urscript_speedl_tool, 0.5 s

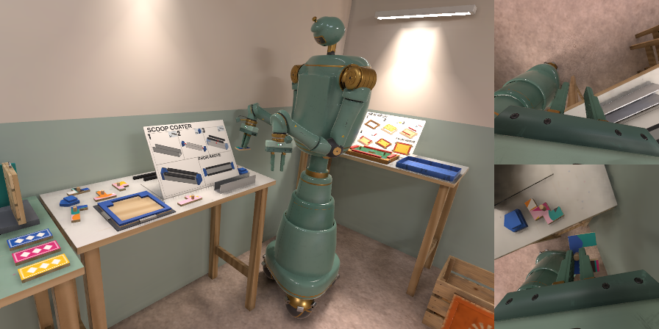R 15 419 1592, -22 96 -15, -58 -1 81, 11. L 163 404 1186, 2 98 -17, -100 0 -10, 30. Base. Camera 516, 2 32 95, 100 -8 0

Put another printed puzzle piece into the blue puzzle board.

speedl(in_tool([0.000, 0.000, 0.000, 0.00, 0.00, 0.00]), a=5) # right
rq_move(255) # right
speedl(in_tool([0.000, 0.000, 0.000, 0.00, 0.00, 0.00]), a=5) # left
rq_move(186) # left
set_base([-0.022, 0.090, -0.606])
